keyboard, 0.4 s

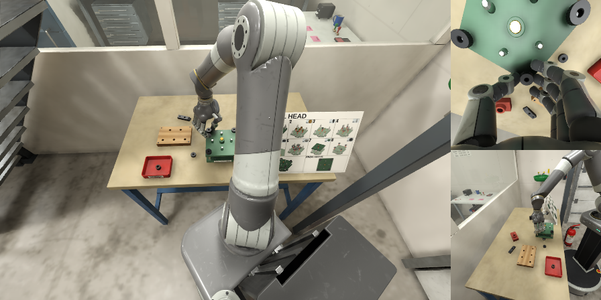R -81 670 596, 0 100 0, -83 0 -56, 23, tips 0 -22 176, 30 17 177, 0 24 178, -30 19 177. Base. Head -36 55. Camera 795, 0 82 57, 100 0 0

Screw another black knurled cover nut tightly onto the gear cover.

> f1 e48 x15 thumb 0 1 -1 index 0 -1 -1 middle 0 -1 -1 ring 0 -1 -1
